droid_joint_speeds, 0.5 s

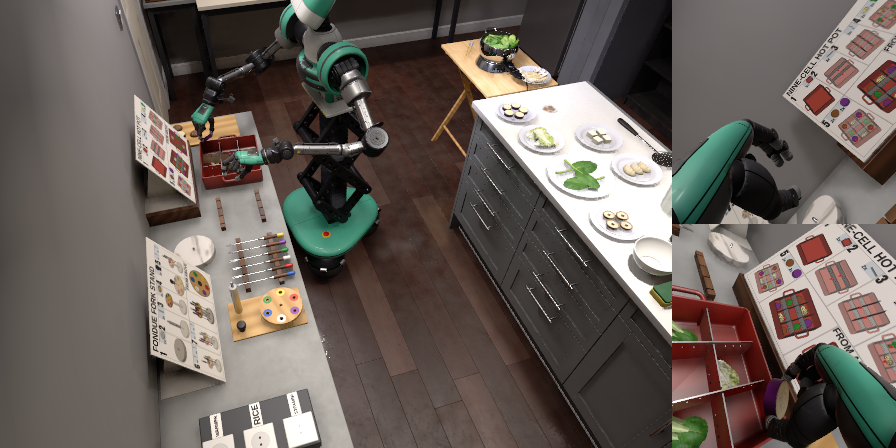R joints 39 28 -43 96 36 -63 10, 548 -61 127, 9 3 -100, 84 54 9, 27, tips 15 18 124, 15 74 125, 6 45 65, -10 42 57, -22 41 52. L joints -9 58 6 114 42 -19 2, 541 348 234, 67 0 -74, -70 34 -63, 31, tips 15 -24 124, 23 -70 125, 6 -70 125, -10 -40 66, -22 -38 59. Torso joints 331. Base. Camera 768 1719 1435, -29 -61 -74, -90 43 0

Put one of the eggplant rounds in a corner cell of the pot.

[-0.14, -0.04, -0.06, -0.19, -0.10, 0.28, -0.06, 0.88, 0.000, 0.000, 0.000, 0.000, 0.000, 0.000, 0.000, 0.000, 0.000, 0.000, 0.000, 0.000, 0.000, 0.000, 0.000, 0.00, 0.00, 0.00, 0.00, 0.00, 0.00, 0.00, 0.68, 0.000, 0.000, 0.000, 0.000, 0.000, 0.000, 0.000, 0.000, 0.000, 0.000, 0.000, 0.000, 0.000, 0.000, 0.000, 0.000, 0.000, 0.000, 0.000]
